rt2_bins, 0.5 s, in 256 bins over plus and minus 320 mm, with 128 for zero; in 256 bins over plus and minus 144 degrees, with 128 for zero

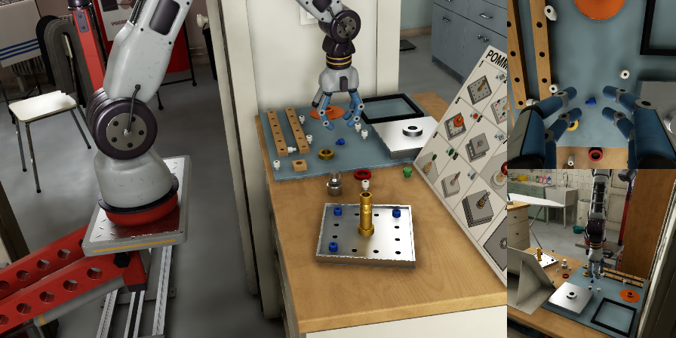R 771 200 71, -1 12 -99, 100 5 0, 38, tips 18 -29 146, 18 25 147, -18 24 146, -18 -23 146. Base. Camera 519 -952 600, 2 87 -48, 99 -8 -11

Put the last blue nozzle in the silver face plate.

0 133 127 126 126 128 90 187 128 129 128 128 130 129 128 130 129 128 126 129 128 128 128
